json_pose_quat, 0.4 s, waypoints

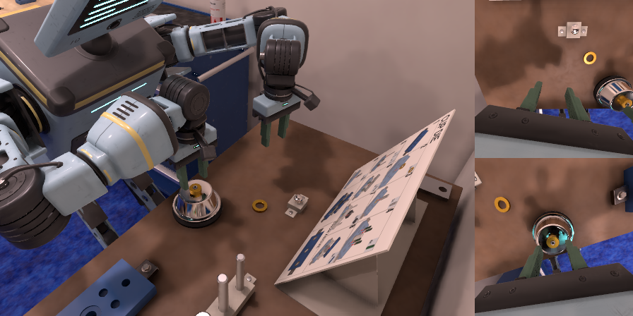R 444 -42 110, 0 0 -100, -16 -99 0, 44. L 528 166 134, -1 0 -100, -26 -96 0, 46. Base. Camera 836 -423 638, -44 61 -66, 81 58 0
{"right": {"position": [0.444, -0.042, 0.110], "rotation": [0.002, 0.997, -0.082, -0.001], "gripper": 0.044}, "left": {"position": [0.528, 0.166, 0.134], "rotation": [0.001, 0.991, -0.133, -0.005], "gripper": 0.046}, "base": [0.000, 0.000, 0.000]}

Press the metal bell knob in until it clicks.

{"right": {"position": [0.442, -0.086, 0.132]}, "left": {"position": [0.560, 0.149, 0.130], "rotation": [0.001, 0.994, -0.106, -0.002]}}
